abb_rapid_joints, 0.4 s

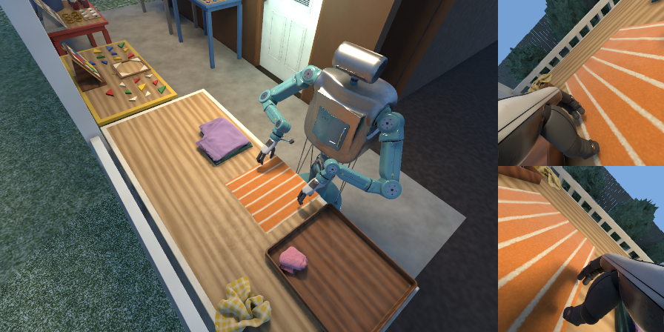R joints 38 40 -61 124 13 -87 68, 432 -156 842, 0 0 -100, 100 -3 0, 56, tips 15 11 124, 21 82 125, 4 82 125. L joints 32 39 -50 123 14 -83 57, 443 164 842, 0 0 -100, -100 3 0, 56, tips 15 -11 125, 21 -82 126, 4 -82 125. Torso joints 310. Base. Camera 1161 519 1970, -42 -48 -77, -78 63 4
T_ROB_R: MoveAbsJ [38.4,40.5,-60.6,124.4,12.8,-86.7,67.9], vmax, fine, tool0;
T_ROB_R: g_MoveTo 56.0;
T_ROB_R: Set_thumb [14.6,11.2,124.0];
T_ROB_R: Set_index [21.1,82.2,125.4];
T_ROB_R: Set_middle [4.1,82.2,125.2];
T_ROB_L: MoveAbsJ [31.9,38.8,-50.4,122.7,14.0,-83.3,56.6], vmax, fine, tool0;
T_ROB_L: g_MoveTo 56.3;
T_ROB_L: Set_thumb [15.2,-10.9,124.6];
T_ROB_L: Set_index [21.1,-82.2,125.5];
T_ROB_L: Set_middle [4.1,-82.1,125.3];
Set_torso [310.0];
Set_base [0.0,0.0,0.0];

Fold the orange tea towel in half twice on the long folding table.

T_ROB_R: MoveAbsJ [35.7,40.2,-62.3,123.7,8.1,-84.6,69.6], vmax, fine, tool0;
T_ROB_R: g_MoveTo 56.3;
T_ROB_R: Set_thumb [14.6,11.3,124.0];
T_ROB_R: Set_index [21.1,82.6,125.4];
T_ROB_R: Set_middle [4.2,82.7,125.1];
T_ROB_L: MoveAbsJ [29.0,39.2,-51.8,122.2,9.8,-80.5,57.9], vmax, fine, tool0;
T_ROB_L: g_MoveTo 55.9;
T_ROB_L: Set_thumb [15.2,-11.0,124.6];
T_ROB_L: Set_index [21.0,-81.9,125.5];
T_ROB_L: Set_middle [4.1,-82.1,125.2];
Set_base [0.1,0.1,0.0];
